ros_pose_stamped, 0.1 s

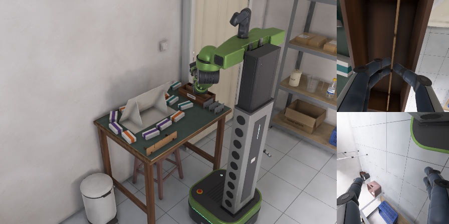R -98 -267 542, -64 -17 -75, 73 18 -66, 126, tips 0 -75 146, 12 74 147, -12 74 147. L 563 -238 875, -1 10 -100, 4 -99 -10, 2, tips 0 8 144, 12 -11 146, -12 -11 146. Base. Camera -974 1472 2168, 62 -56 -55, -67 -74 0
right_pose: {position: {x: -0.0979, y: -0.2675, z: 0.5418}, orientation: {x: -0.576, y: -0.738, z: 0.280, w: 0.212}}
right_gripper: {position: 0.1261}
right_thumb: {thumb_x: 0.0000, thumb_y: -0.0749, thumb_z: 0.1456}
right_index: {index_x: 0.0115, index_y: 0.0737, index_z: 0.1467}
right_middle: {middle_x: -0.0115, middle_y: 0.0737, middle_z: 0.1467}
left_pose: {position: {x: 0.5631, y: -0.2377, z: 0.8750}, orientation: {x: -0.999, y: -0.019, z: 0.002, w: 0.049}}
left_gripper: {position: 0.0019}
left_thumb: {thumb_x: 0.0000, thumb_y: 0.0080, thumb_z: 0.1445}
left_index: {index_x: 0.0115, index_y: -0.0110, index_z: 0.1461}
left_middle: {middle_x: -0.0115, middle_y: -0.0110, middle_z: 0.1462}
base: {forward: 0.0000, left: 0.0000, turn_left: 0.000}

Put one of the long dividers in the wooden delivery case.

right_pose: {position: {x: -0.0980, y: -0.2674, z: 0.5418}, orientation: {x: -0.576, y: -0.738, z: 0.280, w: 0.211}}
right_thumb: {thumb_x: 0.0000, thumb_y: -0.0748, thumb_z: 0.1456}
right_index: {index_x: 0.0115, index_y: 0.0736, index_z: 0.1468}
right_middle: {middle_x: -0.0115, middle_y: 0.0736, middle_z: 0.1468}
left_pose: {position: {x: 0.5630, y: -0.2378, z: 0.8751}, orientation: {x: -0.999, y: -0.019, z: 0.002, w: 0.049}}
left_gripper: {position: 0.0010}
left_thumb: {thumb_x: 0.0000, thumb_y: 0.0076, thumb_z: 0.1444}
left_index: {index_x: 0.0115, index_y: -0.0119, index_z: 0.1460}
left_middle: {middle_x: -0.0115, middle_y: -0.0107, middle_z: 0.1460}
